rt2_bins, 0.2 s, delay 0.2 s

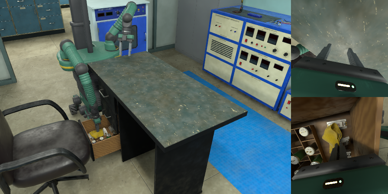R 418 -159 66, 0 0 -100, -100 2 0, 4. L 441 135 708, 23 -25 -94, 73 69 0, 60. Base. Camera 1894 -593 1370, -71 45 -55, 53 85 0

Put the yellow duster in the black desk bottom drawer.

0 128 128 128 128 128 128 203 128 128 128 128 128 128 116 128 128 128
